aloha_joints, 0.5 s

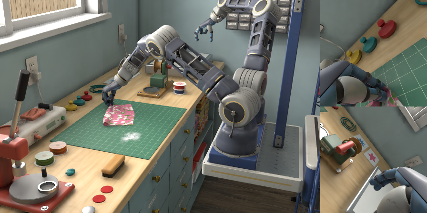R joints -78 -43 -118 73 -9 60 -53, 503 -621 1127, 0 -1 -100, 100 1 0, 60, tips 13 3 104, 20 76 105, 6 75 106, -8 34 55. L joints -11 55 30 77 -77 50 97, 815 -113 901, 0 0 -100, -94 -35 0, 0, tips 14 -34 106, 21 -44 106, 8 -45 107, -8 -34 51. Torso joints 524. Camera 73 1347 1533, 30 -88 -37, -94 -33 1
[-0.195, 0.961, 0.522, 1.347, -1.336, 0.878, 1.696, 0.00, 0.014, -0.034, 0.106, 0.021, -0.044, 0.106, 0.008, -0.045, 0.107, -0.008, -0.034, 0.051, -1.364, -0.752, -2.052, 1.273, -0.155, 1.041, -0.929, 0.75, 0.013, 0.003, 0.104, 0.020, 0.076, 0.105, 0.006, 0.075, 0.106, -0.008, 0.034, 0.055, 0.524]

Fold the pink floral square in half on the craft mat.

[-0.191, 0.942, 0.530, 1.344, -1.316, 0.891, 1.671, 0.41, 0.013, -0.016, 0.104, 0.020, -0.061, 0.106, 0.005, -0.062, 0.105, -0.008, -0.034, 0.055, -1.364, -0.752, -2.052, 1.273, -0.155, 1.042, -0.929, 0.75, 0.013, 0.002, 0.104, 0.020, 0.076, 0.106, 0.006, 0.075, 0.106, -0.008, 0.034, 0.056, 0.524]
